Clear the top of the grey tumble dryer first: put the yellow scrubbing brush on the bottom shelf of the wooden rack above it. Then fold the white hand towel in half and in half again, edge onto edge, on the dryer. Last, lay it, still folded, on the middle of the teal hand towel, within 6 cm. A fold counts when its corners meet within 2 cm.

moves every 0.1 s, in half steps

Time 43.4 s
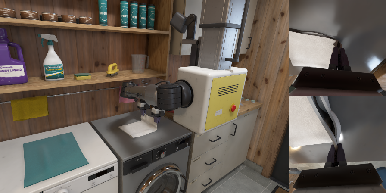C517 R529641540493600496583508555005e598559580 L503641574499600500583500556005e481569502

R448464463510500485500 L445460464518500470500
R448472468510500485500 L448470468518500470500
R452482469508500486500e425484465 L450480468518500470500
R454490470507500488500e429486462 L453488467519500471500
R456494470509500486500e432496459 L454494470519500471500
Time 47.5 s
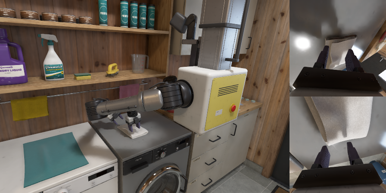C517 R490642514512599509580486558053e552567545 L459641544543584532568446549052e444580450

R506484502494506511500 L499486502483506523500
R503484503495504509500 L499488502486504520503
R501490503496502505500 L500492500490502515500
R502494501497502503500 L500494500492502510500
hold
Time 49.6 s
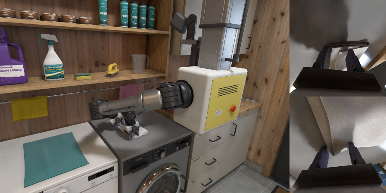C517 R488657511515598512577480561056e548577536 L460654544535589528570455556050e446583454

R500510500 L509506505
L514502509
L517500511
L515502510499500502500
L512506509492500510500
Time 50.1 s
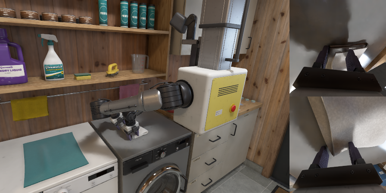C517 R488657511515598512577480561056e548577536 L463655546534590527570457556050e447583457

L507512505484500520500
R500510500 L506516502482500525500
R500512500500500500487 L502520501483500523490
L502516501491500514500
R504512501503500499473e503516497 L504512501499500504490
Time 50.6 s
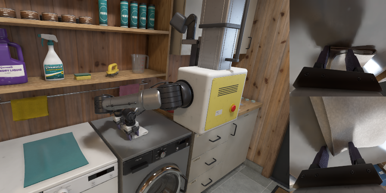C517 R488657511515598512577480561056e548577536 L464657547518597514576477561043e450580465

R507512505504500495500 L506510502503502497490
R512510509506500489462 L506510502505500493490
R517510511509500488500 L513510505507500492490
R520508510509500488490e499512491 L517508506507500492490
R520506510505500491490e506512502 L516508504504500495490
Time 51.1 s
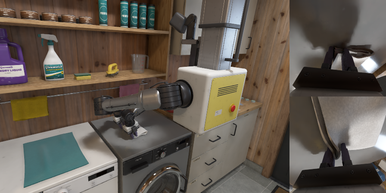C517 R489656513523595520575470559019e547579534 L465656548523595519574470559023e450581464

R521508508501500496490 L518508504501500498490
R517508506499500497490 L516508504501500498490
R512508502498500499490 L511510500500500500491
R507506498498500499490 L504512495499500502493
R507508498498500499492 L502512494499500502495
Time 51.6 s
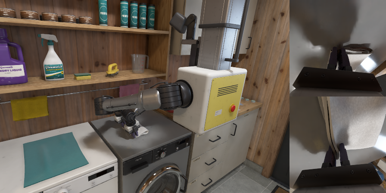C517 R491656515524595520574469559014e548579535 L467656550524595520574469559009e450582465

R508512497498500499493
R508510497498500499493
R508508497498500499492
R506512496496500499494 L501514492
R506512496496500499494
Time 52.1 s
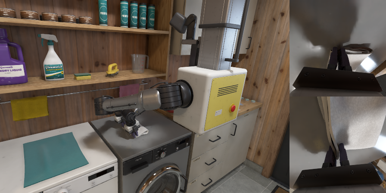C517 R491656515524595520574469559012e548578535 L467655550524595520574468559008e450582465

R508512497498502499494
hold
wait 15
R506512496
R506508496 L500510494
R508502497 L502504494
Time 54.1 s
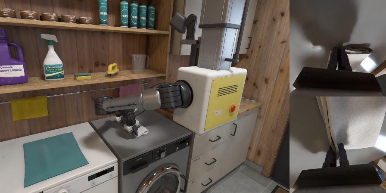C517 R491655515524595521575468559011e548578535 L467655550524595520574469559008e450582465

R508494497 L502494494e497488503
R508486497 L502484494
R505486498 L503484499
R503490499 L502488501
hold
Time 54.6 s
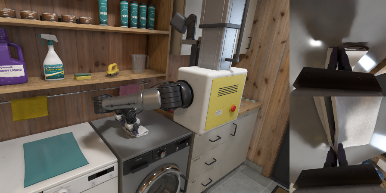C517 R492652515524595520575469559007e549576538 L468652549524595520574469559008e449579464

hold
hold
L500502500502500494500
R500502500 L500502500506500489500
R500504500 L498502499511500487500
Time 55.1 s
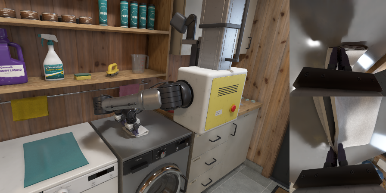C517 R492652515524595520575469559007e549576538 L468652549528593523573464558008e449580463

R500506500 L500504500513500483500
L501506498513500483500
R502504501 L500504500512500485500
R502506501 L500502500509500486500
R502506501500498500527 L500502500508500490519
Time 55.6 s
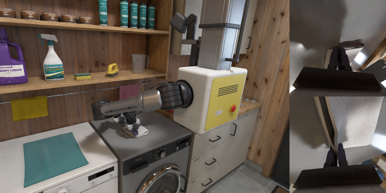C517 R492653515524595520575469559007e549576537 L468653549540586532567449553008e449585458

hold
hold
hold
hold
hold
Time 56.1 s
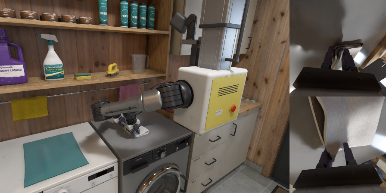C517 R492653515524595520574469560032e549577538 L468653549541585533567447553027e449586457

hold
hold
R500498500500502500504 L500498500500500500503
R497484497 L495486496
R491470495500500500511 L488474491500500500512
R488460491497498503500 L483464487496500505500
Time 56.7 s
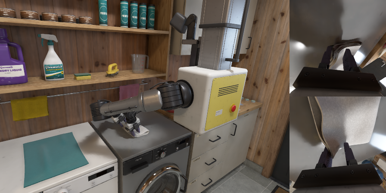C517 R491650514524595520575469559035e548575538 L467650548541585533567447553038e447584456

R490458492495500507516 L482460487492500510510e484460498
R493468495492500510500 L486468491485500516500
R494478498491500512505 L489478494481500523507
R497484497491500512500 L494484493483500523500
R497490497492500510500 L496486494486500520504
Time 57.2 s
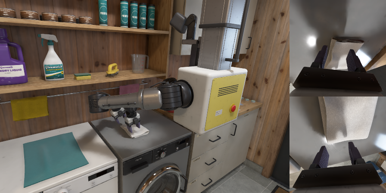C517 R489642513515598513577480561056e551570543 L463642546526594521573466559055e445574458

R497492497493500508500 L495490496488500515500
R498494499495500507500 L494492498492500510500
L498496499496500505500
R498500499500500500503
hold
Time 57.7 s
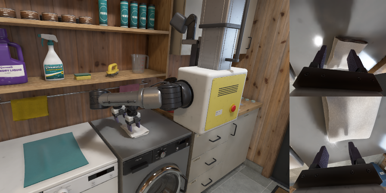C517 R489640512511599509577486562056e552570545 L462640545519597515576476561059e445571460

R500500500
hold
R502500501500500500503
hold
hold
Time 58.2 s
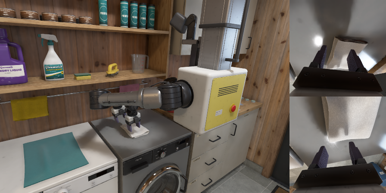C517 R489640512511599509577486562059e552570545 L462640545519597515576476561059e445571460

R509506505497502503523 L512506509496502505524
R521510512496502505500 L524512516492502510500
R534514523495504507500 L539514526491504514500
R539518526492504510500 L544518530490504515500
R541522526491504512500 L548520531487504518500e541498567
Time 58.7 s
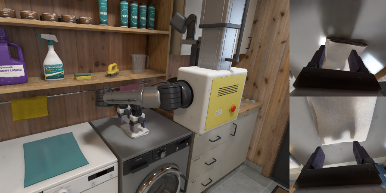C517 R495643517505600505579493560080e559571554 L469643550510599508579487560065e450571470

R540524524492506510500 L546522530487504518500e545498566
R532530518495504507500 L536528524491504512500
R518536513497502503500 L521536512495502507500
R509536505 L509538504
R506532502 L506532502
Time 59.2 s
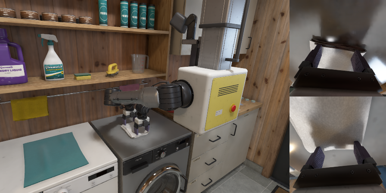C517 R502653521500600500581500558082e568576560 L478653555500600500581500558083e459575482

R503522503 L503522503
R501514503 L504516501
R502510501 L502510501
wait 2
R502506501500500500490 L503506499500500500490
hold
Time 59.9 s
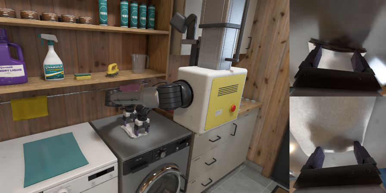C517 R502655522500600500581500558082e568578559 L478655556500600500581500558082e461577483

hold
hold
hold
hold
L501506498
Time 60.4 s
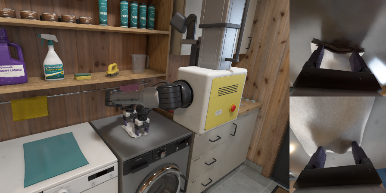C517 R502655522500600501581500558072e568578560 L478655556500600500581500558073e461577483

L499506497500500500497
hold
hold
R503504499498500499490 L501506496500500500490
L501506496500500500490
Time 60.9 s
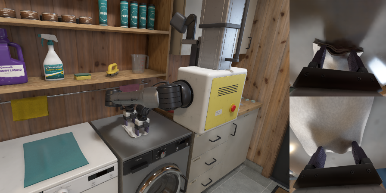C517 R502655522500600500581500558072e568578560 L478655556500600500581500558062e461577483

hold
R501506496
R501506496500500500497
hold
hold
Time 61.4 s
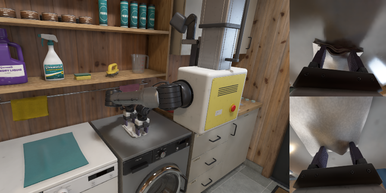C517 R502655522499600501582500558061e568578560 L478655556500600500581500558061e461577483

R503506497498500499490 L500506496500500500490
hold
hold
R501506496
hold
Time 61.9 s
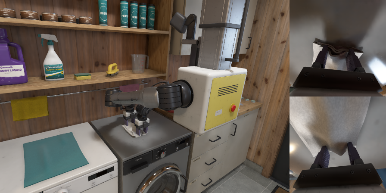C517 R502655522500600500582500558051e568578560 L478655556500600500581500558052e460577483

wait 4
R501500498500500500500 L501500498
hold
L501504498
hold
hold
R502508494498500499490 L500508494500500500490
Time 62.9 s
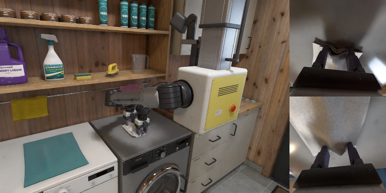C517 R502654522499600501582500558051e568577560 L478654556500600500581500558051e460576483

R503512493498500499490 L501512492500500500490
R503510493499500497490 L501510492500500500490
R505508493499498497490
R505508493498498499490 L500510494498500499490
R505510493498500499490 L502508494498500499490
